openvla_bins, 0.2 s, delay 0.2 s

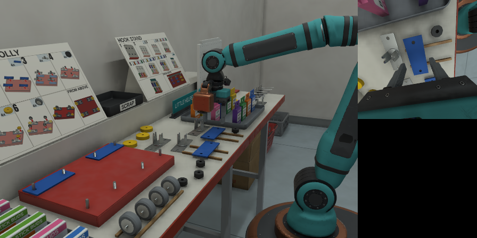R 134 2 1263, 2 95 30, 89 12 -44, 61. Base. Camera 447, -2 -95 -30

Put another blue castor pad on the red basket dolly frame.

127 141 131 128 128 128 141 128 128 128
